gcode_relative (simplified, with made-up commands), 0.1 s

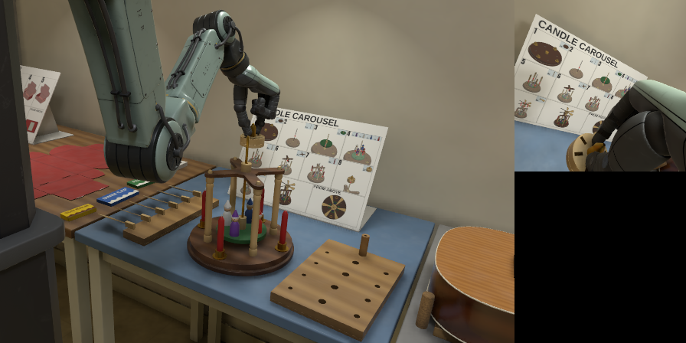R 626 79 273, 6 -2 -100, 92 -39 6, 3, tips 19 40 148, 22 70 150, 8 54 76, -14 52 68. Base. Camera -276 -415 527, 83 44 -34, 49 -87 7

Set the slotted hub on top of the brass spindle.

G91 G1 X-16.8 Y-7.7 Z17.7 A0.0 B-0.3 C-0.7 S0.6
